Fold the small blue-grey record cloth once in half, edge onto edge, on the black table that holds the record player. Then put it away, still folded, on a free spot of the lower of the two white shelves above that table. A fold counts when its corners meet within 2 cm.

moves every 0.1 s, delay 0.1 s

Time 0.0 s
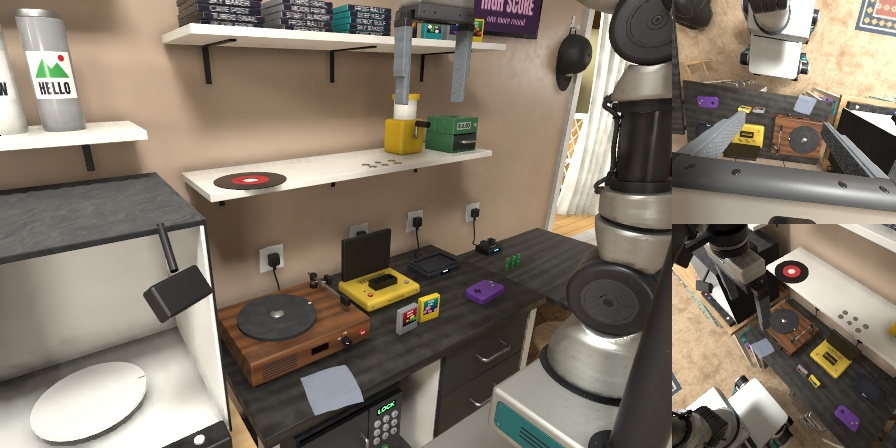C520 R544510434500600500417500445128e603484386

hold
R497508501500498500500
R492520502500494500496
R486535503500489500500
R480548504501485500497
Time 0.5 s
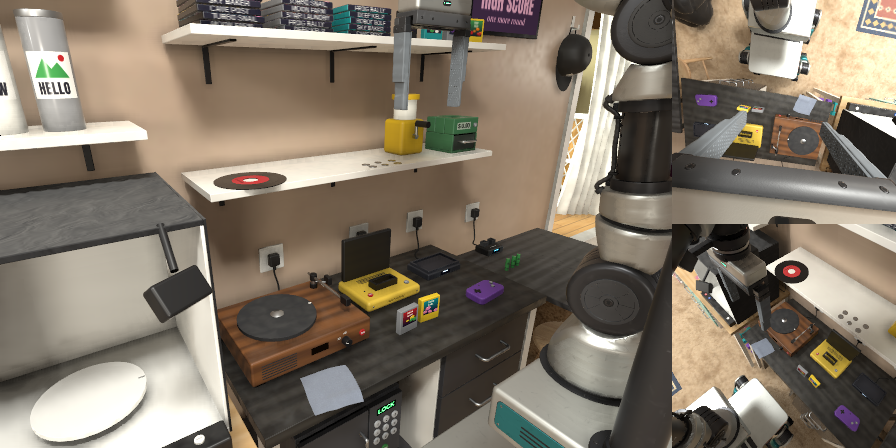C520 R542515435500600500419500441124e603484386

R476558505501482500500
R474565506501480501500
R472568506501478501500
R472569506501478501494
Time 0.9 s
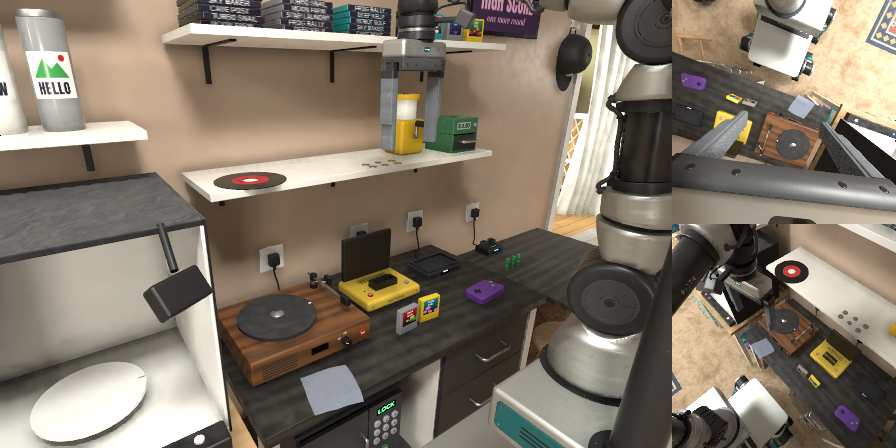C520 R534535437500600501434500425121e603484385

R472570506502478501500
R472570505502479501497
R474571503502479501500
R475571501502479500495
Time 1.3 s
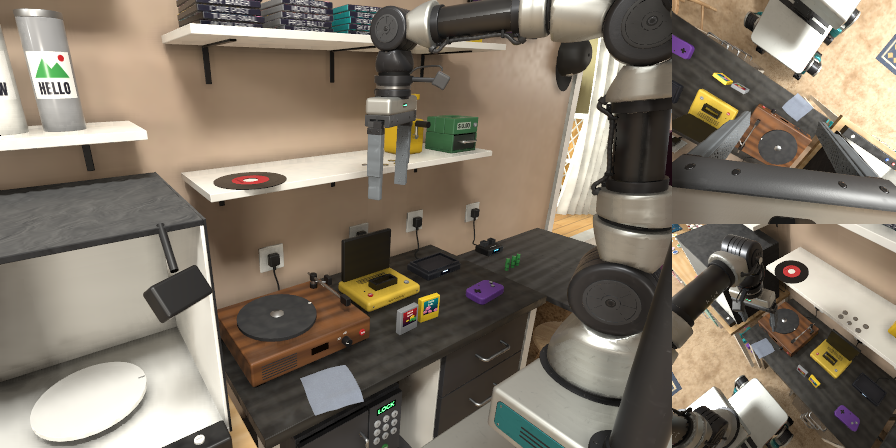C520 R525558438499600502454501411112e599485388

R476571499503479500500
R478571496503479500495
R479572493504479501500
R481572490504479501495
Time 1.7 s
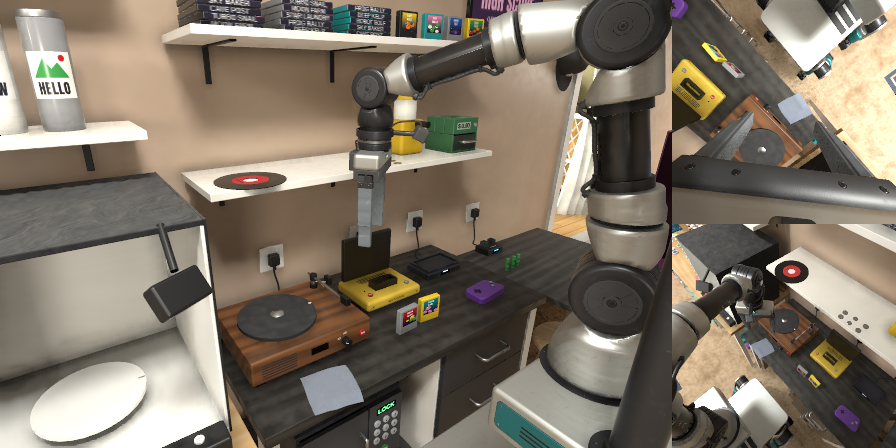C520 R518581437499600505476504403102e592486392

R483572488505480501500
R484572486505480501494
R486572483506481500500
R488572481506481500494
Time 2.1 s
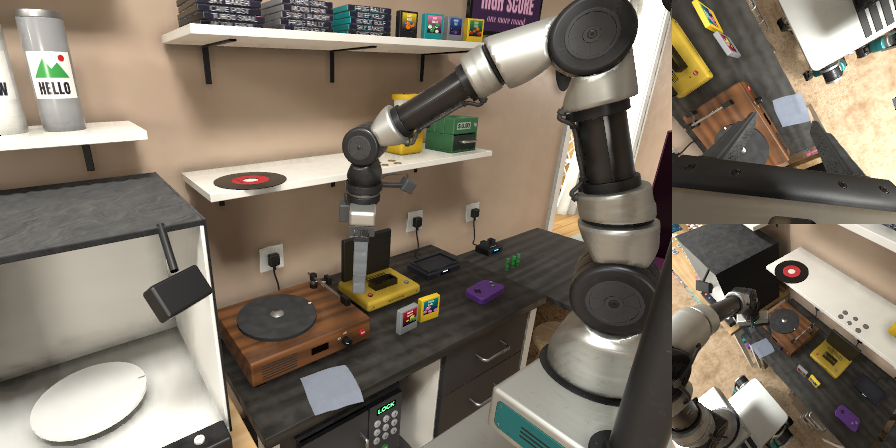C520 R513604433497600510498510400091e584488396

R489571479506482500500
R490571477506481501494
R490570476506482501500
R491570476506482501496
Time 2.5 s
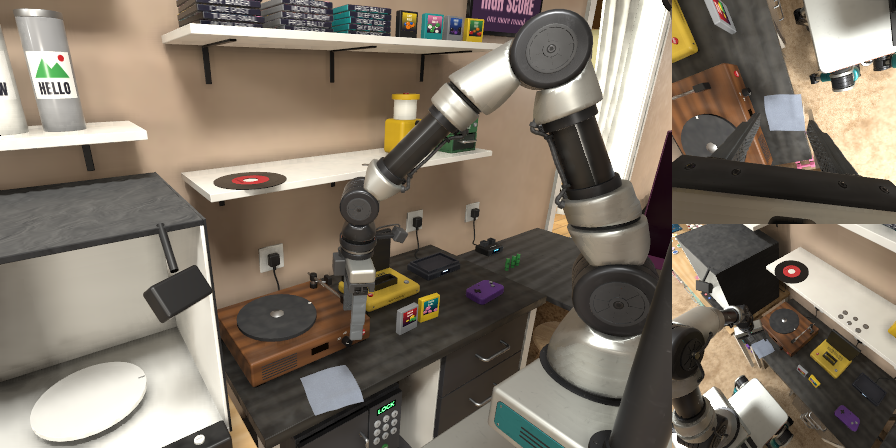C520 R509627426495599516518516403079e572493399

R491566478506483501500
R493560479505484501497
R494550483505487501500
R495541486504489500500
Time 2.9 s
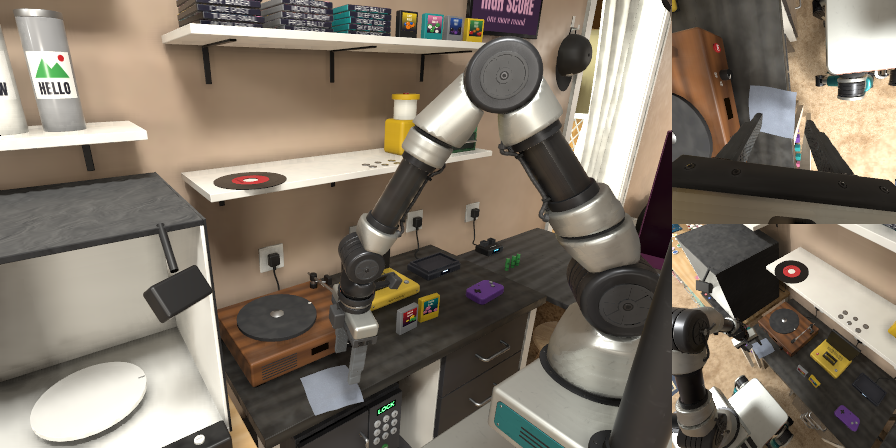C520 R507647420491598520535522409072e556502396

R496528490
R498516495501496500500
hold
hold
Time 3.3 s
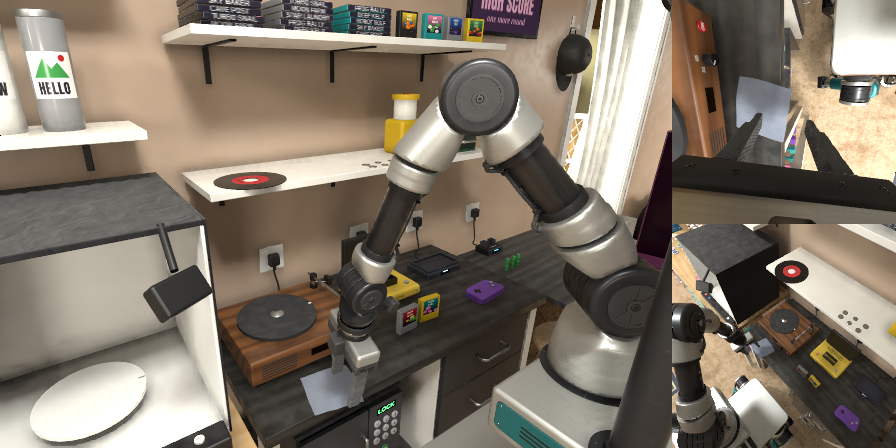C520 R506654417490597522541524412072e550506392

hold
R500502500
R502511499
R503522498500501500500
